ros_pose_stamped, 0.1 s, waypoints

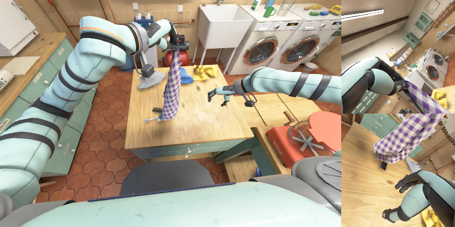R 416 -269 982, 0 1 -100, 57 82 1, 50, tips 12 8 104, 18 71 105, 3 71 105. L 453 -54 1238, 44 -49 -76, -50 57 -65, 0, tips 14 -40 102, 16 -48 106, 4 -37 101. Base. Head -6 54. Camera 96 -9 1425, 53 -6 -85, -10 -100 1
right_pose: {position: {x: 0.4161, y: -0.2685, z: 0.9816}, orientation: {x: 0.301, y: 0.954, z: 0.003, w: 0.001}}
right_gripper: {position: 0.0500}
right_thumb: {thumb_x: 0.0125, thumb_y: 0.0081, thumb_z: 0.1042}
right_index: {index_x: 0.0181, index_y: 0.0706, index_z: 0.1053}
right_middle: {middle_x: 0.0031, middle_y: 0.0708, middle_z: 0.1051}
left_pose: {position: {x: 0.4525, y: -0.0543, z: 1.2379}, orientation: {x: -0.334, y: 0.876, z: -0.325, w: 0.125}}
left_gripper: {position: 0.0000}
left_thumb: {thumb_x: 0.0138, thumb_y: -0.0404, thumb_z: 0.1023}
left_index: {index_x: 0.0161, index_y: -0.0479, index_z: 0.1062}
left_middle: {middle_x: 0.0037, middle_y: -0.0368, middle_z: 0.1011}
base: {forward: 0.0000, left: 0.0000, turn_left: 0.000}
head: {pan: -0.100, tilt: 0.949}

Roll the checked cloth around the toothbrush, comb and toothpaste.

right_pose: {position: {x: 0.4166, y: -0.2683, z: 0.9807}, orientation: {x: 0.301, y: 0.954, z: 0.003, w: 0.001}}
right_gripper: {position: 0.0504}
right_thumb: {thumb_x: 0.0126, thumb_y: 0.0082, thumb_z: 0.1042}
right_index: {index_x: 0.0180, index_y: 0.0702, index_z: 0.1053}
right_middle: {middle_x: 0.0032, middle_y: 0.0704, middle_z: 0.1052}
left_pose: {position: {x: 0.4530, y: -0.0541, z: 1.2468}, orientation: {x: -0.337, y: 0.870, z: -0.334, w: 0.132}}
left_thumb: {thumb_x: 0.0157, thumb_y: -0.0569, thumb_z: 0.0935}
left_index: {index_x: 0.0166, index_y: -0.0282, index_z: 0.0973}
left_middle: {middle_x: 0.0037, middle_y: -0.0355, middle_z: 0.0995}
head: {pan: -0.098, tilt: 0.944}
